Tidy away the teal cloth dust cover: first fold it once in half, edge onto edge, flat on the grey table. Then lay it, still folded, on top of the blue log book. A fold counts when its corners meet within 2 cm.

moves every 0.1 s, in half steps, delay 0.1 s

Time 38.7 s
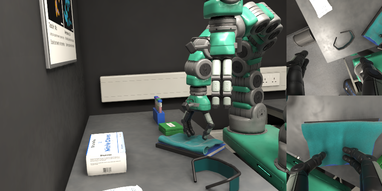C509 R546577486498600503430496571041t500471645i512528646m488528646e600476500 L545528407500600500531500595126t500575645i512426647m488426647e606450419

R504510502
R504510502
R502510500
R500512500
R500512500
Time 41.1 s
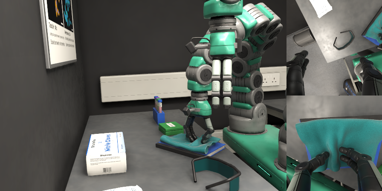C509 R547582486497600502430497571023t500480645i512519647m488521646e600477499 L545528407500600500531500595126t500575645i512426647m488426647e606450419

Rt500505500i500495500m500496500
R498504500t500505500i500495500m500496500
R498504500t500505500i500495500m500496500
Rt500505500i500495500m500496501
Rt500500499i500494500m500496501
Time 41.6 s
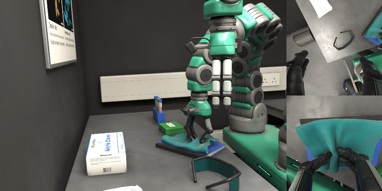C509 R547582486497600502430497571012t500486646i512514647m488515646e600477499 L545528407500600500531500595126t500575645i512426647m488426647e606450419

Rt500499500i500493499m500495500
Ri500493499m500494500
Ri500493499m500494499
Ri500493499m500494499
Ri500493499m500494499
Ri500498499m500494500
Rm500494500
Ri500497499m500498499
Rt500506498i500493498m500495497
R500502500t500510496i500489496m500492496
R500494502t500514494i500487494m500489495
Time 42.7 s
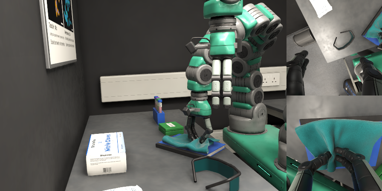C509 R547582486497600502430497571007t500485646i512509647m488508647e600477499 L545528407500600500531500595126t500575645i512426647m488426647e606450419

R498484502
R494472504i500489495
R492466505
R493466508
R495468508502500498500
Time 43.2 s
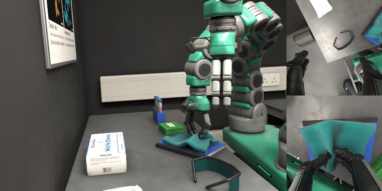C509 R546577487497600502430497571004t500486645i512507647m488507646e600475501 L545528407500600500531500595126t500575645i512426647m488426647e606450419

R495472508
R496480504
R496490502
R498496500
hold
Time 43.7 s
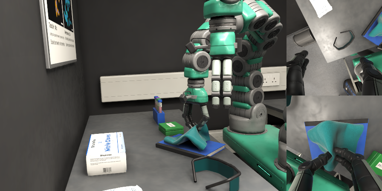C509 R545571489498600503430497571004t500486645i512506647m488507646e600472503 L545528407500600500531500595126t500575645i512426647m488426647e606450419

hold
R496508504
R491514507
R487518509
R487522511
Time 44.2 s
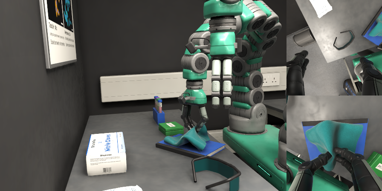C509 R544572490498600503430497571004t500486645i512506647m488507646e599473503 L545528407500600500531500595126t500575645i512426647m488426647e606450419

R487524511
R491524509
R498524504
R504522496
R513516489
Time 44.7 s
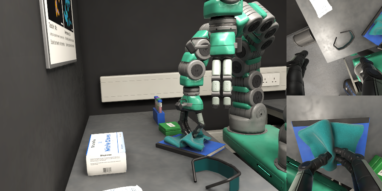C509 R541579491498600503430497571004t500486645i512507647m488507646e595475503 L545528407500600500531500595126t500575645i512426647m488426647e606450419

R517508483
R520506479
R520508477
R515510483
R511510489
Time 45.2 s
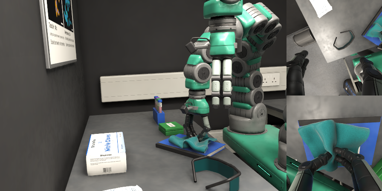C509 R546580487498600503430496571004t500486645i512507647m488507646e598476500 L545528407500600500531500595126t500575645i512426647m488426647e606450419

R506510494
R502508496
hold
hold
R500500500
hold
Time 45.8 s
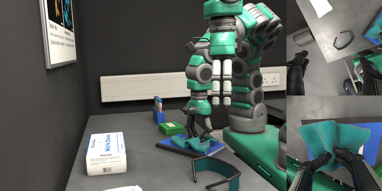C509 R547581486498600503430496571004t500486645i512507647m488507646e600477499 L545528407500600500531500595126t500575645i512426647m488426647e606450419

hold
hold
hold
R500500500
hold
hold
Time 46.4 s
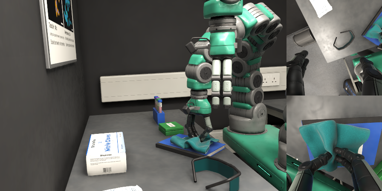C509 R547580486498600503430496571004t500486645i512507647m488507646e600477499 L545528407500600500531500595126t500575645i512426647m488426647e606450419

hold
R500500500
hold
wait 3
R500508500t500509496i500493496m500494497
R500514500t500500499i500504499m500504499
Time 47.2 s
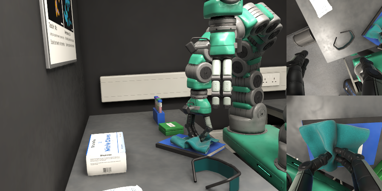C509 R547580486498600503430496571004t500486645i512507647m488507646e600477499 L545528407500600500531500595126t500575645i512426647m488426647e606450419

R500512498t500493500i500512500m500512500
Rt500491501i500514500m500513500
R500506500t500490502i500513501m500512501
Rt500491502i500510500m500507501
Rt500493502m500503501
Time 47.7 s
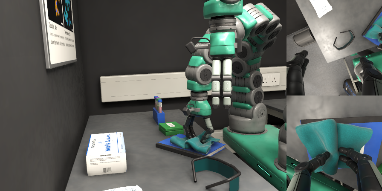C509 R547582486498600503430497571024t500480644i512520646m488520646e599477499 L545528407500600500531500595126t500575645i512426647m488426647e606450419

hold
Rt500501500i500499500m500499500
Rt500507498i500494499m500495498
Rt500512496i500490498m500491497
Rt500512496i500490498m500491497
Rt500508498m500494499
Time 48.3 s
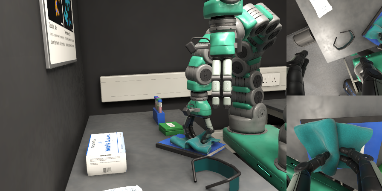C509 R547582486498600503430497571020t500482644i512520645m488518645e599477499 L545528407500600500531500595126t500575645i512426647m488426647e606450419

R500502500t500502500i500497500m500498500
Rt500500501i500499500m500500501
Rt500499501i500499500
Rt500498501i500500501m500501501
Rt500496501i500502501m500503501
R500504498t500490502i500508501m500510501
Rt500484502i500513501m500516501
Rt500484502i500514501m500515501
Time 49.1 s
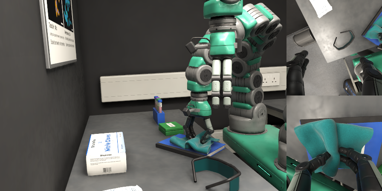C509 R547582486498600503430497571022t500481644i512521646m488519646e599477499 L545528407500600500531500595126t500575645i512426647m488426647e606450419

Rt500485501i500513500m500514501
Rt500487500i500510499m500510500
Rt500489500i500507500m500508500
R500502500m500505500
R500500500t500500501i500500501m500499500
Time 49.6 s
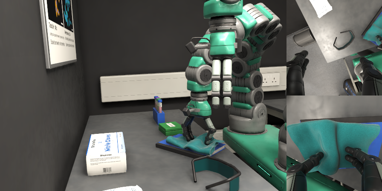C509 R547582486498600503430497571055t500464645i512536646m488536646e599477499 L545528407500600500531500595126t500575645i512426647m488426647e606450419

R500496500t500509499i500494499m500493499
R500484500t500515498i500489499m500488499
R500472500t500515497i500489498m500489498
R498456500t500497501i500501501m500501501
R498442500t500491502i500505501m500506501
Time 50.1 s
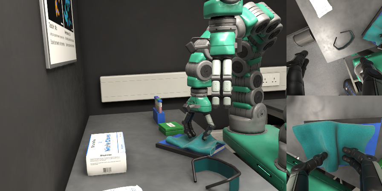C509 R547577485498600503430497571033t500477643i512527645m488526645e600476500 L545528407500600500531500595126t500575645i512426647m488426647e606450419

R492430495
R481418489
R471416484
R462418477
R458422475
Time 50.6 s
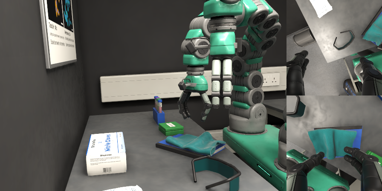C509 R542557483498600503430496571049t500466645i512532647m488533646e601468503 L545528407500600500531500595126t500575645i512426647m488426647e606450419

R456422473
R456428475
R461438479
R469452484
R477462486
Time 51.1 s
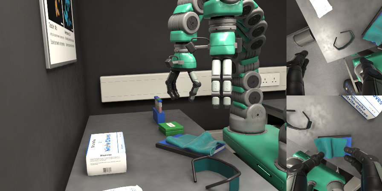C509 R532538477498600503430496571049t500466645i512532647m488533646e589461505 L545528407500600500531500595126t500575645i512426647m488426647e606450419

R485474491
hold
hold
hold
hold
R508514503t500504500i500496500m500496500
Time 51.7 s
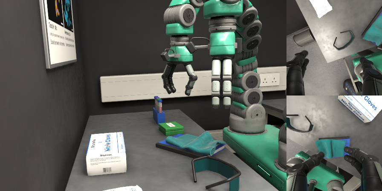C509 R529534475498600503430497571049t500466645i512532647m488533646e584460506 L545528407500600500531500595126t500575645i512426647m488426647e606450419

R518528507t500503500i500498500m500498500
R529540512t500507499i500495499m500495499
R535548515t500501500i500499500m500500501
R541558519t500505499i500496499m500496499
R547566521t500499501i500500501m500499501
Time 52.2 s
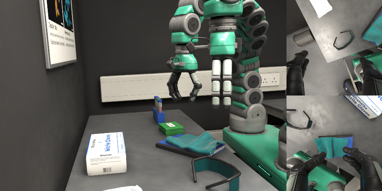C509 R535542478498600502430497571040t500471645i512529646m488529646e591462505 L545528407500600500531500595126t500575645i512426647m488426647e606450419

R545574521m500499500
R541576519
R531574514t500499500
R521572512
R514566507
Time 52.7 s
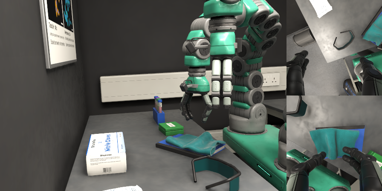C509 R545562483498600502430497571041t500471646i512529647m488528647e602469502 L545528407500600500531500595126t500575645i512426647m488426647e606450419

R506552502
R504540502
R504528502
R500514500
hold
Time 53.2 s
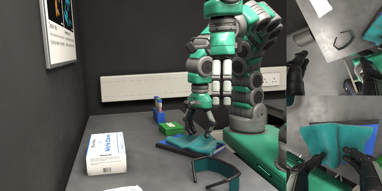C509 R548575484498600503430497571041t500470646i512529647m488528647e601475500 L545528407500600500531500595126t500575645i512426647m488426647e606450419

hold
hold
R500504500
R500510500
R500512500
R500510500
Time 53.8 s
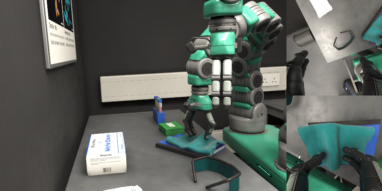C509 R547577484498600503430497571041t500470646i512529647m488528647e601475499 L545528407500600500531500595126t500575645i512426647m488426647e606450419

R502510500
R502510500
R500510502
R500512502
R500512500
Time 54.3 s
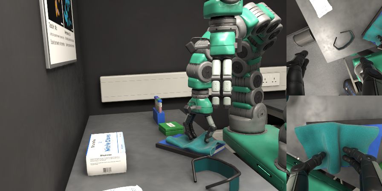C509 R547580484498600503430497571041t500470646i512529647m488528647e600477499 L545528407500600500531500595126t500575645i512426647m488426647e606450419

R500512500
R500510500
R500510500
R498514500
R500500500i500499499
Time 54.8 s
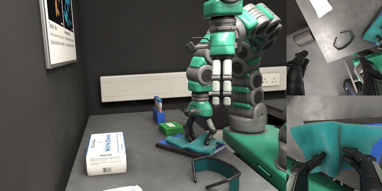C509 R548582484498600503430497571041t500471645i512529647m488528646e599478498 L545528407500600500531500595126t500575645i512426647m488426647e606450419

R500498500
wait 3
Rt500499501
Rt500503500i500498500m500497500
R498502500500500502500t500505500i500496500m500495500
R498504500
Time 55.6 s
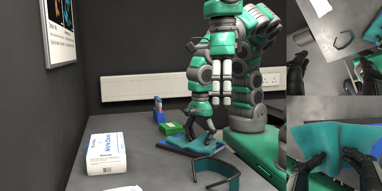C509 R547582484498600503430497571039t500471645i512528646m488527646e599477498 L545528407500600500531500595126t500575645i512426647m488426647e606450419

Rt500505500i500496500m500496500
Rt500505500i500496500m500496500
R500504500m500496500
Rt500505500i500496500m500496500
Rt500504500i500496500m500496500
Rt500504500m500496500
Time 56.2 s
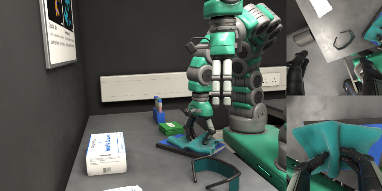C509 R547582484497600503430496571027t500478645i512523646m488521646e600478498 L545528407500600500531500595126t500575645i512426647m488426647e606450419

Rt500504500i500496500m500496500
Rt500504500m500496500
Rt500504500i500496500m500496500
Rt500504500i500496500m500496500
R500504500t500504500m500496500
Rt500504500i500496500m500495500
Rt500504500i500496500
Rt500504500i500496500m500495500
Rt500499500i500495500m500495500
